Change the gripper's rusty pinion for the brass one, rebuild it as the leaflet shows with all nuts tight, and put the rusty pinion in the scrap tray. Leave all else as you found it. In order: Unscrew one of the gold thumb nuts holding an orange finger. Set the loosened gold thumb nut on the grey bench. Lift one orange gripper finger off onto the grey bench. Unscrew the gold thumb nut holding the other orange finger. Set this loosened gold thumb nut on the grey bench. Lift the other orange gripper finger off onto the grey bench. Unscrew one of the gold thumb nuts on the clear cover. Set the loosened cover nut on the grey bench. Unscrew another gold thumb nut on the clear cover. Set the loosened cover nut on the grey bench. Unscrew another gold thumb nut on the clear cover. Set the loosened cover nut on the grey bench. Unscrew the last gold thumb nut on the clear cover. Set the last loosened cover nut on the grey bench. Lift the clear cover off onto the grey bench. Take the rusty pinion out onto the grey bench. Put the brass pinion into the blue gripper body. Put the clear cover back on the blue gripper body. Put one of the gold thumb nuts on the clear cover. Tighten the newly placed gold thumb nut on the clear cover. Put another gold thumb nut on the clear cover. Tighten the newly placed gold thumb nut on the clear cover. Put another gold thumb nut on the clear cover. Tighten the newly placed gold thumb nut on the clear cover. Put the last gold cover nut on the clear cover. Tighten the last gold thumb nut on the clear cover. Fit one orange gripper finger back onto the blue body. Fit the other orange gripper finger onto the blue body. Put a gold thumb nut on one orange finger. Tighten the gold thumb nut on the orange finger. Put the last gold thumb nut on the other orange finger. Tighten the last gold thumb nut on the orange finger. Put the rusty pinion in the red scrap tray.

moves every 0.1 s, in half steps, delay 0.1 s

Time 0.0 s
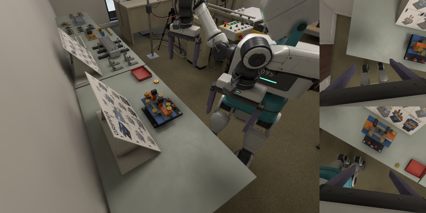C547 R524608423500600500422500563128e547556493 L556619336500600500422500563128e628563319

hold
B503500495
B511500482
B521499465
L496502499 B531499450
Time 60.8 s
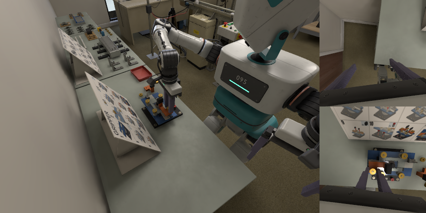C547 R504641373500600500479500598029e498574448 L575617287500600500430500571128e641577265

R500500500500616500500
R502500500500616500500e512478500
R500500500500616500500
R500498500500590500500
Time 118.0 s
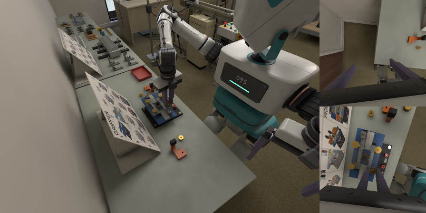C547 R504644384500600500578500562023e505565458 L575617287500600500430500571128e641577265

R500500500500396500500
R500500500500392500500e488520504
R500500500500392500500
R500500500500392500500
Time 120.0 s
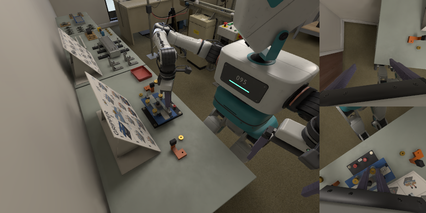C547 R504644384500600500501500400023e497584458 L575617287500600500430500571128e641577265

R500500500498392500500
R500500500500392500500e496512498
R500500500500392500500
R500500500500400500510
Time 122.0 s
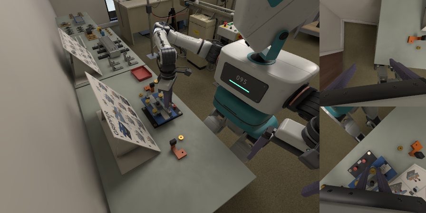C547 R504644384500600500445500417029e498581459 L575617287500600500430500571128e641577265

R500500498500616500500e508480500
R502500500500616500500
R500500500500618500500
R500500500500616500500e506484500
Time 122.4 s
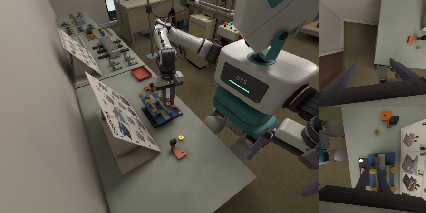C547 R504644384500600500400500491029e499578459 L575617287500600500430500571128e641577265

R500500500500616498500
R500500500500618498500e510478502
R500500500500618500500
R500498500500616500500
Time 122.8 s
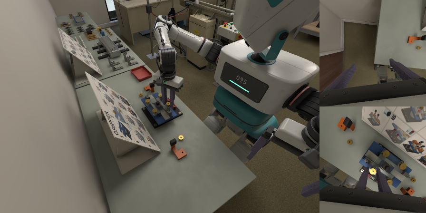C547 R504644384500600500430500571029e501573459 L575617287500600500430500571128e641577265

R500500500500616500500e510480500
R500502500500616500500
R500500500500616500500e512476498
R500500500500618500500
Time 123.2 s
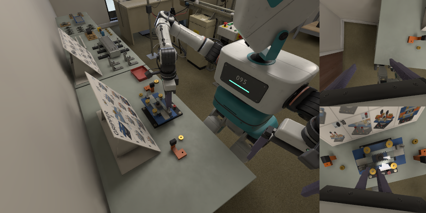C547 R504644384500600500511500599029e503569458 L575617287500600500430500571128e641577265

R500500500500618500500e514474498
R500500500498608500500
R500498500498568500500
R500500500
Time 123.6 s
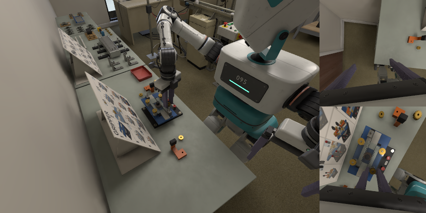C547 R504644384500600500580500560029e506565458 L575617287500600500430500571128e641577265

hold
hold
R500500500500500500471
hold
hold
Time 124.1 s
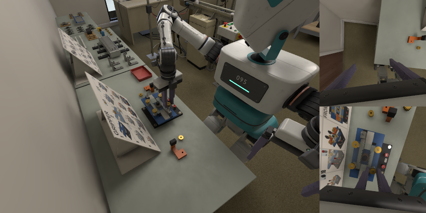C547 R504644384500600499582500557029e506565458 L575617287500600500430500571128e641577265

hold
hold
hold
R500500500500492500500
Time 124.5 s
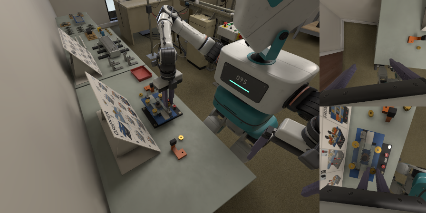C547 R504644384500600499582500557022e506565458 L575617287500600500430500571128e641577265

R500500500500454500500
R500500500500412500500e492516502
R500500500500392500500
R500500500500390500500
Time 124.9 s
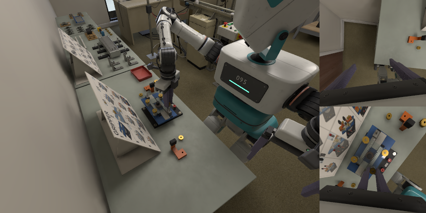C547 R504644384500600500540500592022e504568459 L575617287500600500430500571128e641578265

R500500500500390500500e488520502
R500500500500388500500
R500500500500388500500e492516500
R500500500500390500500
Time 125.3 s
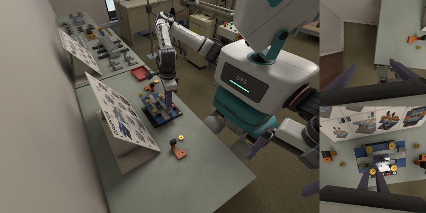C547 R504644384500600500449500586021e502573459 L575617287500600500430500571128e641577265

R500500500500390502500
R500500500500388500500e492516500
R500500500500388500500
R500500500500390500500
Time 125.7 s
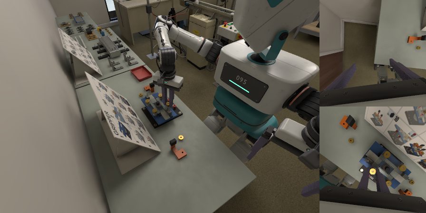C547 R504644384500600500404500529021e500577459 L575617287500600500430500571128e641577265

R500500500500390500500e494514502
R500500500500390500500
R500500500500390500500
R500500500498388500500e496514502
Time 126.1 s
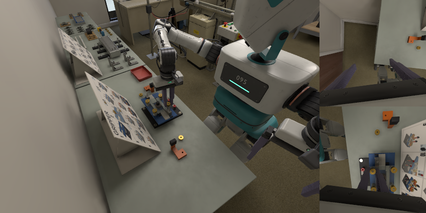C547 R504644384500600500414500449021e498580458 L575617287500600500430500571128e641577265

R500500500498388500500
R500500500500390500500
R500500500500390502500e496510500
R500500500500388502500
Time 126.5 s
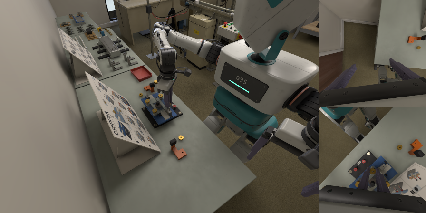C547 R504644384500600500481500402021e497583458 L575617287500600500430500571128e641577265

R500500500500388500500
R500500500500390500500e496514500
R500498500500388500500
R500496500500386500500
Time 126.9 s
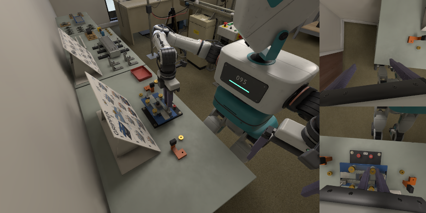C547 R504644384500600500561500421021e496586458 L575617287500600500430500571128e641578265

R500494500500386500500e496512500
R500496500500392500500
R500496500500432500500
hold
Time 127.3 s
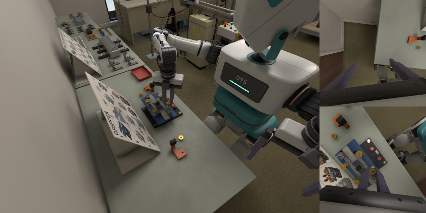C547 R504643384500600500598500481021e495589457 L575617287500600500430500571128e641577265

hold
R500500500500500500500
hold
R500498500
R500490500e502490498
R500478500e504484498
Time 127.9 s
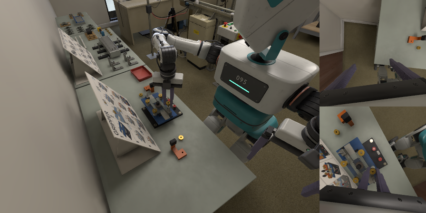C547 R503641384500600500598500482021e495588457 L575617287500600500430500571128e641577265

R502472500e504484496
R502468498500506500500
R506470486500536500500
R513476472500568500500
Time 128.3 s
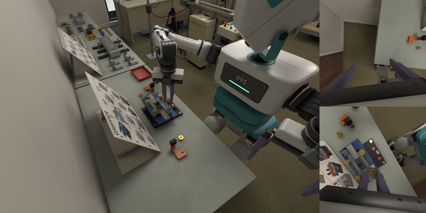C547 R504635382500600500596500471021e496585455 L575617287500600500430500571128e641577265

R519486458502588500500e503466458
R523496449500596500500e505464452
R525502445498598500500e505470448
R525506445498598500500e505476450
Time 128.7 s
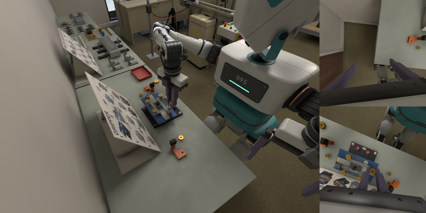C547 R509634372500600500554500416021e497578445 L575617287500600500430500571128e641577265

R523516449498600500500e507480452
R521528454500600500500e507484458
R517538462500598500500e507488464
R513546468498598500500e505494470
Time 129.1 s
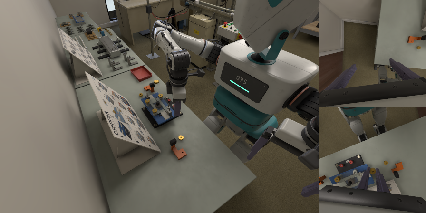C547 R514640362500600501482501402021e498574435 L575617287500600500430500571128e641577265

R508554480498600500500e502500480
R506558490500600500500e500502486
R502560496500598500500e500504488
R500558498500592500500e500502490
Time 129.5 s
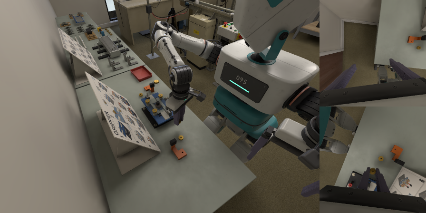C547 R515652359500600500420500440021e499574431 L575617287500600500430500571128e641577265

R502548498498578500500
R502536498498558500500
R500526500500532500500
R500520500
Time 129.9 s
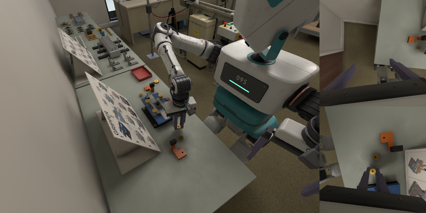C547 R515661359500600500402500480021e498575430 L575617287500600500430500571128e641577265

R500518500
R500516500500500500513
R500510500
hold
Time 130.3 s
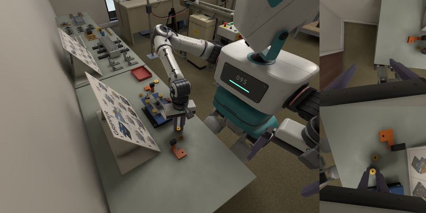C547 R515664358500600500402500481021e498577429 L575617287500600500430500571128e641577265

hold
hold
hold
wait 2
R500482500
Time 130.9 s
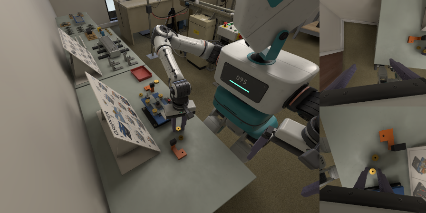C547 R515664359500600500402500481034e498577429 L575617287500600500430500571128e641577265

R500460500500506500500
R498448500500538500500e514466508
R498446502500574500500e520458508
R498442502500594500500e522456508
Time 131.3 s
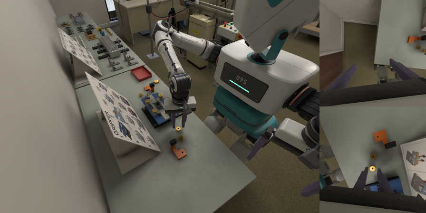C547 R515654359500600500400500510034e500570431 L575617287500600500430500571128e641577265

R494438502500602500500e526454511
R488440506500604500500e526456513
R480446512500604500500e526460517
R470452517500604498500e524464521
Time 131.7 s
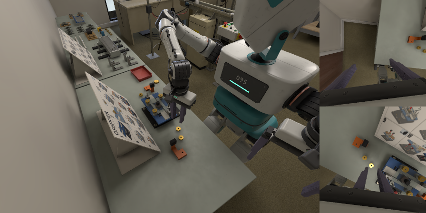C547 R512641360500600500436500577034e506561434 L575617287500600500430500571128e641577265

R462460521500604498500e522470522
R453474525500604500500e518478522
R447488527502604500500e510488522
R445498529500604500500e496504522
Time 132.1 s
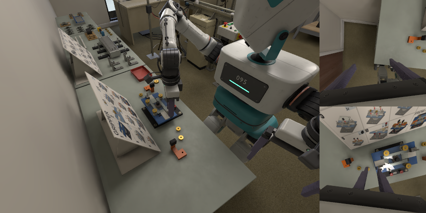C547 R502635365500600500510500599034e510556439 L575617287500600500430500571128e641577265

R443502529500604500500e483520526
R445510529500604500500e483522524
R447516527500600500500e486522520
R457518523502584500500e492514514
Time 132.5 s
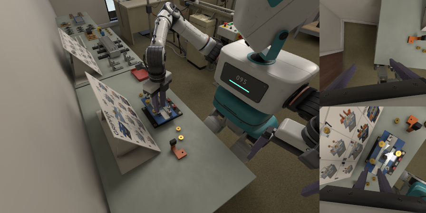C547 R490637371501600499578500563034e506560445 L575617287500600500430500571128e641577265

R470518517502562502500
R484520508500534502500
R496526502
R500530500
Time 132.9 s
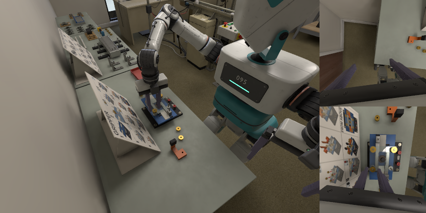C547 R486642374500600500593500537034e505562445 L575617287500600500430500571128e641577265

R500528500
R500516500
hold
hold
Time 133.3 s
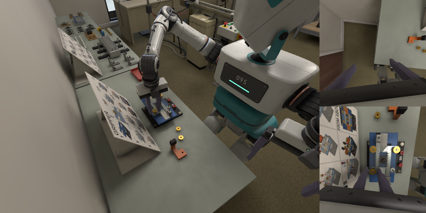C547 R486646374500600500593500538034e504563445 L575617287500600500430500571128e641577265

hold
R500500500500500500466
hold
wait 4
R500500500500476500500
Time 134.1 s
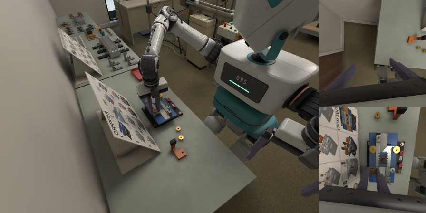C547 R486646374500600500593500538023e504563445 L575617287500600500430500571128e641577265

R500500500500432500500
R500500500500402500500e488518504
R500500500500392500500
R500500500500390500500
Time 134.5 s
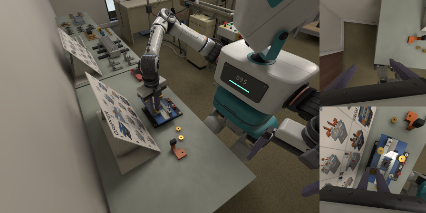C547 R486646374500600500552500586023e502567446 L575617287500600500430500571128e641577265

R500500500500392500500e490520504
R500500500500392500500
R500500500500392500500e492516502
R500500500500392500500
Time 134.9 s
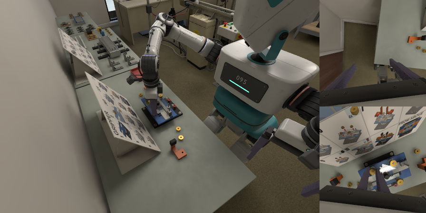C547 R486645374500600500482500598023e500571447 L575617287500600500430500571128e641577265

R500500500500392500500
R500500500500392500500e492518502
R500500500500392500500
R500500502500392500500e494514502
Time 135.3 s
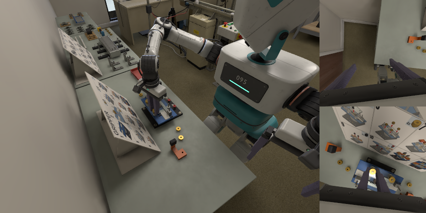C547 R486645374500600500411500545023e498576448 L575617287500600500430500571128e641577265

R500500502500394500500
R500500502500392500500
R500500502500392500500e496512500
R500500502500392500500
